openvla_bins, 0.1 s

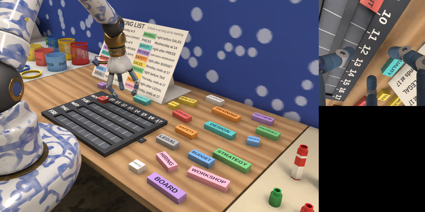R -134 -55 1118, 7 85 53, 69 -43 59, 58, tips 0 -37 146, 32 19 147, -32 18 147. Base. Camera 514, 1 -90 -44

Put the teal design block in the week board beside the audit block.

144 132 121 128 128 128 104 128 128 128 128 128 128 128 128 128 128 128 128
